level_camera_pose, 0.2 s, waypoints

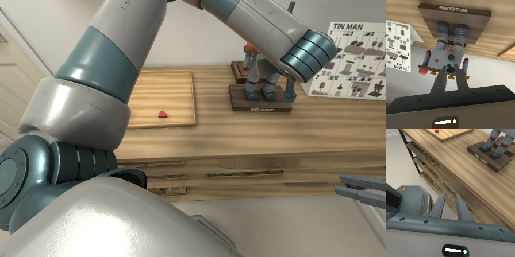R 391 400 133, -49 70 52, 73 0 68, 33. L 260 261 501, 20 48 85, -94 35 3, 24. Base. Head 36 51. Camera 1264, 0 78 63, 100 0 0
R598600283451570552573500568033 L565565375520548585406535503024 B500500500 E500500

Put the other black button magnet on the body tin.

L567564378521547586406534505015
